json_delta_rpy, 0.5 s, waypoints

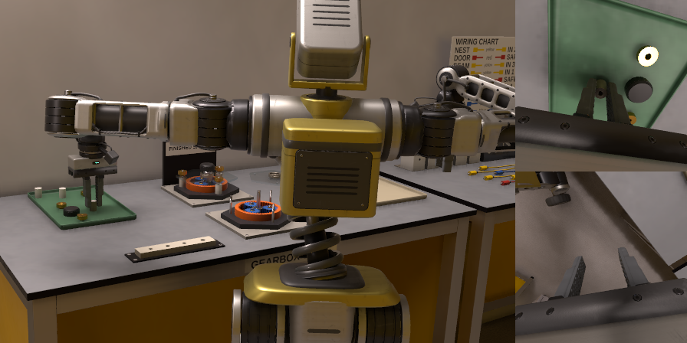R 319 -330 1021, 0 0 -100, 100 0 0, 50. L 375 527 879, 1 0 -100, -52 86 0, 17. Base. Camera -1326 172 1409, 97 -3 -25, -2 -100 4

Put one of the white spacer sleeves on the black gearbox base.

{"left": {"position": {"x": -6.3, "y": -27.9, "z": 37.2}, "grip": 0.00}, "base": {"forward": 0.2, "left": 0.1, "turn_left": 0.0}}
